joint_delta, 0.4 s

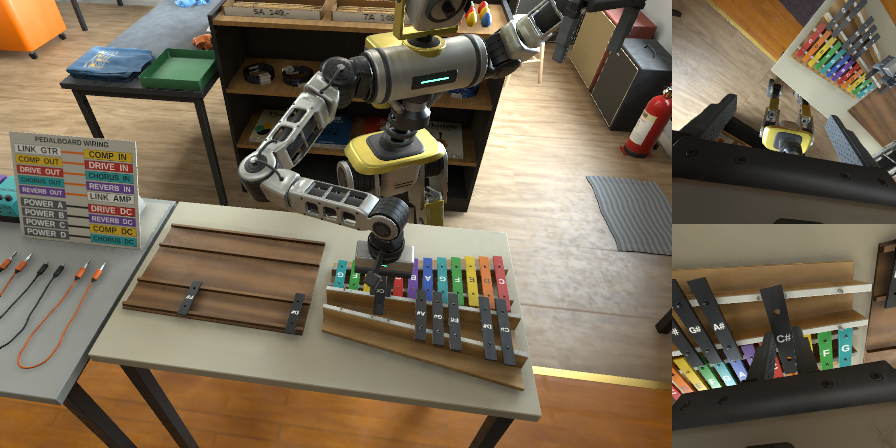R joints 62 52 -64 100 -106 97 70, 452 -269 110, 0 0 -100, -46 -89 0, 21. L joints 147 21 -106 68 -42 115 -130, 385 122 537, 0 0 -100, 0 -100 0, 110. Torso joints 442. Base. Camera 944 -542 852, -67 24 -70, 34 94 0

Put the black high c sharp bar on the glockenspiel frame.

R495449483440470477490479 B500500500
